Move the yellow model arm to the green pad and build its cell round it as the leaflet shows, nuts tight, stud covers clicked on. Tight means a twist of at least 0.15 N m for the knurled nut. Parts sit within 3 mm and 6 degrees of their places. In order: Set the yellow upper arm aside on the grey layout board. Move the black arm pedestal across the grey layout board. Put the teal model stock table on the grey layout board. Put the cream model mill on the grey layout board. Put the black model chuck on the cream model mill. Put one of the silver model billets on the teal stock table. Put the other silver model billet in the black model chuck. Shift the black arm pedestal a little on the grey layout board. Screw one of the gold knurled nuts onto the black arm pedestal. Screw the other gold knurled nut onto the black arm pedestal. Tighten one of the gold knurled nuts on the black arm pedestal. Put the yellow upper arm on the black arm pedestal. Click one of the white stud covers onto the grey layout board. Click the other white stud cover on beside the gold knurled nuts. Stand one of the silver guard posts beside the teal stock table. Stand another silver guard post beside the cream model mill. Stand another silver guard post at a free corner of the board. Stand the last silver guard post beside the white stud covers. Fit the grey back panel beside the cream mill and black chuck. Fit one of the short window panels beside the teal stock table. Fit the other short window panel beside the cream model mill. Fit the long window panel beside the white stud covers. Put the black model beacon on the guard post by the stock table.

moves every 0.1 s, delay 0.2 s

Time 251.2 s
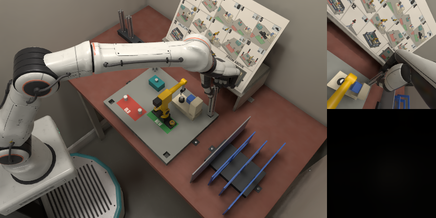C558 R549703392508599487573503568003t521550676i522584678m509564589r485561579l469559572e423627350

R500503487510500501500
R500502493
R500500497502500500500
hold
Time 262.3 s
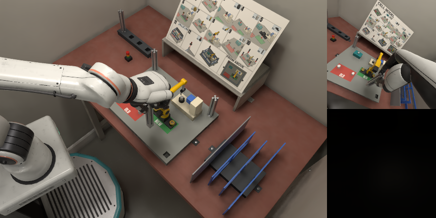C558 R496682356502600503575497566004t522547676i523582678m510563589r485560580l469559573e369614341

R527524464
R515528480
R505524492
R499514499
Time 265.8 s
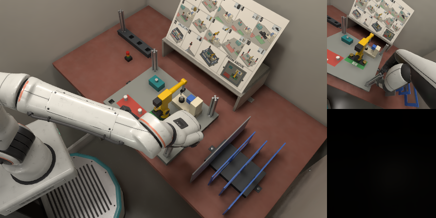C558 R508701343498600503575500566004t522548676i523583678m510564589r486561579l469559572e388614337

R495508501500500499500
R498508500
R500507500
hold
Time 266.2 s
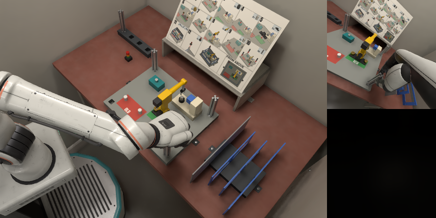C558 R505704343504600503575495566004t522548676i523583678m510564589r486561579l469559572e384614338

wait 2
R499500500t501509497i501491497
Rt500499500i500499500
Ri500501500
Rt500499500i500502500
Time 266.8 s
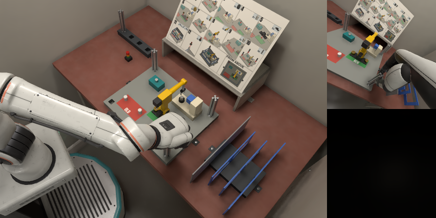C558 R505705343504600503575495566005t522547676i522583678m510564589r486561579l469559572e385614338

Rt500499500i500502500
R500499500t500498500i499503500
R500498500t500493500i499509500m500498504r500498505l501498503
R499494500i499507500m500497506l501496505
R499483500t500496500m500497508r500498510l501497508
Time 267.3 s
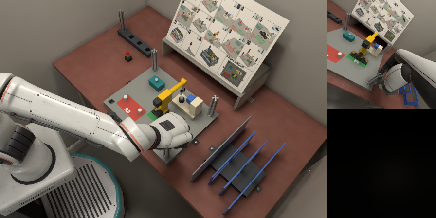C558 R505705343504600503575495566011t522543676i522588678m510563590r486560580l469559573e385614338

R499470503500499499500t499500500m499498507r500499507l500499505
R494462518499495499500t500501500m499501509r500500505l501500503
R488461536499491499500m499502506r500500503l501500502
R483468550499489499500m500502505r500500503l501500502
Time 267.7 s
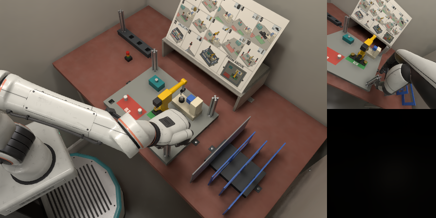C558 R505696344505600503574495567016t521539676i522593678m509560598r486558589l469556580e381614339

R481477556499487499500m500501503l500500503
R480481560499485499500r500499502
R479482560499485499500r500499502l500500502
R479483561499484498500
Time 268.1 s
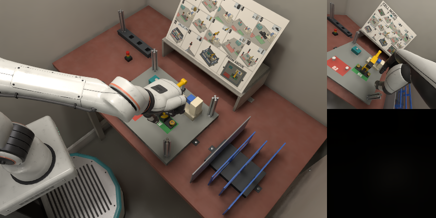C558 R498683366506600501561495579016t521540676i522593678m509562605r486558592l470555583e374613340

R479483561500483498500
R479485562501482498500
R480488560501482498500
R479490562501481498500
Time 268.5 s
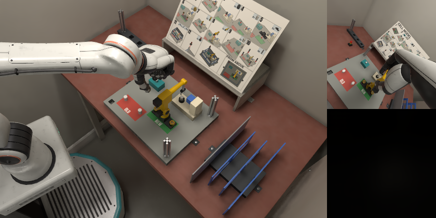C558 R488675395510599500537497593016t521540676i522593678m509562605r486557594l469555585e374613339

R479492561501481498500
R478495563501480498500
R479498561501481498500
R479500562502481498500
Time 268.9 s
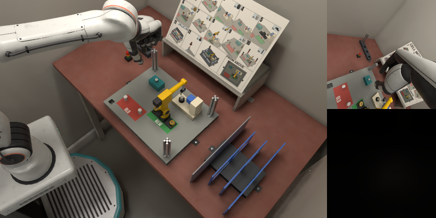C558 R480672422513599501509497600016t521540676i522593678m509562605r486557594l469555585e380614342

R479503562502480497500
R479506560502481497500
R479508561503482498500
R480511560503482498500
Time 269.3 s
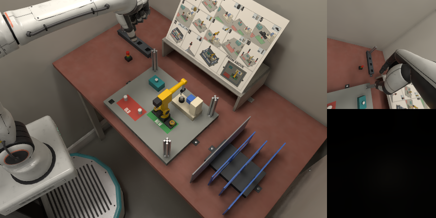C558 R472673446516599505484498599016t521540676i522593678m509562605r486557594l469555585e390615351

R480513560503482498500
R480514559503484498500
R479515560503484498500
R480516560503485498500
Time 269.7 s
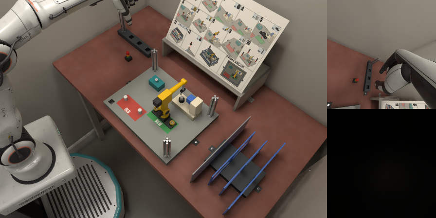C558 R463677473517598510459498591016t521540676i522593678m509562605r486557594l469555585e400621366

R481517558503486499500
R483519553503488499500
R485521545503490499500
R490522528503494499500
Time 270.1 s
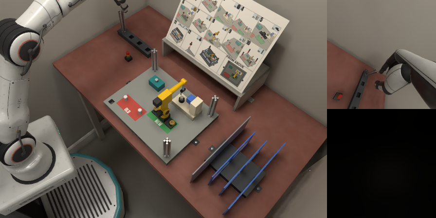C558 R454686501517597516438498579016t521540676i522593678m509562605r486557594l469555585e407632384

R496520511503497500500
R499512502
hold
hold
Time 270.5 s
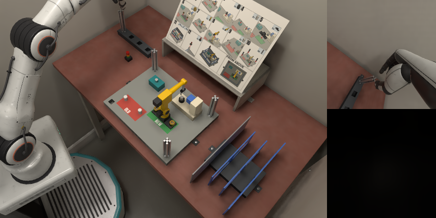C558 R451694510516597519434497575016t521540676i522593678m509562605r486557594l469555585e409637390

hold
hold
hold
R501498497
hold
